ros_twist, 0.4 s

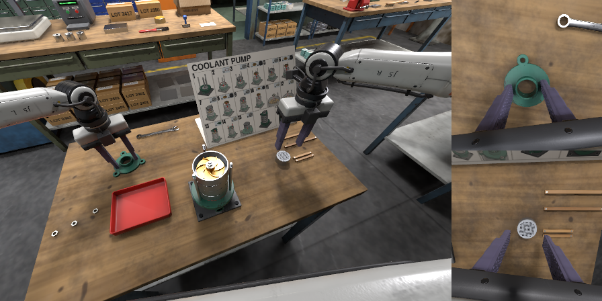R 495 -261 94, 0 0 -100, 9 -100 0, 64. L 548 300 23, 0 0 -100, 49 -87 0, 54. Base. Head -7 50. Camera 146 -9 514, 63 -8 -77, -12 -99 0

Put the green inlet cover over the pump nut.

right_twist: {linear: {x: 0.000, y: 0.000, z: 0.000}, angular: {x: 0.00, y: 0.00, z: 0.00}}
right_gripper: {position: 0.064}
left_twist: {linear: {x: -0.003, y: 0.000, z: 0.020}, angular: {x: 0.00, y: 0.00, z: 0.00}}
left_gripper: {position: 0.038}
cmd_vel: {linear: {x: 0.000, y: 0.000}, angular: {z: 0.000}}
head: {pan: 0.00, tilt: 0.00}
